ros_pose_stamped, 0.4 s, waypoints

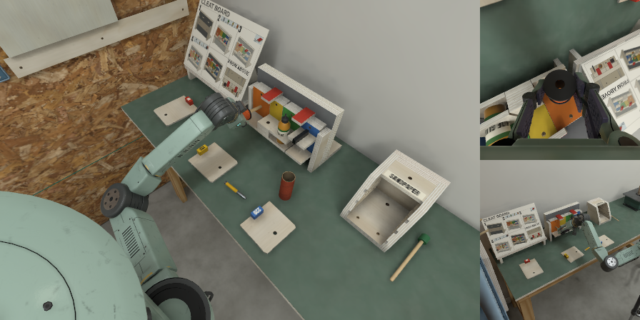R 795 314 147, 67 24 -70, 22 84 49, 47. Base. Camera 263 -135 784, 46 40 -79, 63 -78 -3
pose: {position: {x: 0.7954, y: 0.3141, z: 0.1468}, orientation: {x: 0.197, y: 0.902, z: 0.203, w: 0.327}}
gripper: {position: 0.0474}
base: {forward: 0.0000, left: 0.0000, turn_left: 0.000}

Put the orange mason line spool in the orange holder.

pose: {position: {x: 0.8117, y: 0.3118, z: 0.1451}, orientation: {x: 0.197, y: 0.902, z: 0.204, w: 0.327}}
gripper: {position: 0.0368}
base: {forward: 0.0001, left: -0.0001, turn_left: 0.000}
